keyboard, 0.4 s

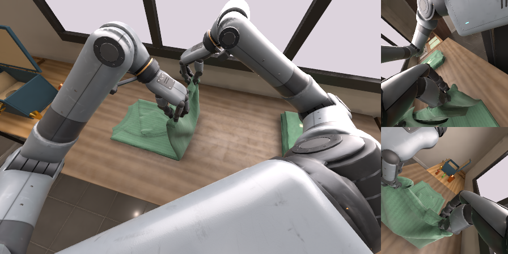R 3 345 421, 0 100 0, -97 0 26, 2, tips 17 36 124, 24 54 125, 6 55 125, -13 49 122. L -49 346 258, 0 100 0, -97 0 26, 2, tips 16 -35 124, 24 -53 126, 6 -53 125, -13 -49 122. Base. Head -22 58. Camera 614, 0 85 53, 100 0 0

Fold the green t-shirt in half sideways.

R> a7 r4 w4 x2 L> a8 r4 w2 x2 middle 0 1 1
